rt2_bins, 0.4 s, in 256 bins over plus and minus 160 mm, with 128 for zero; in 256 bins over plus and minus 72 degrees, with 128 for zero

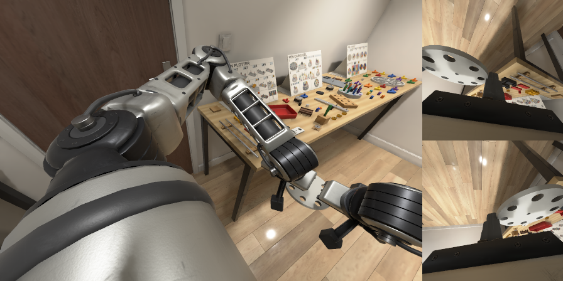R 447 35 904, 54 14 -83, -26 96 0, 0. L 407 169 904, 53 16 -83, -28 96 1, 0. Base. Head 58 42. Camera 84 71 1272, 39 63 -67, 85 -53 0

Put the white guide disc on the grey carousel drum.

0 128 128 128 128 128 128 254 128 128 128 128 128 128 254 140 128 127 128 128
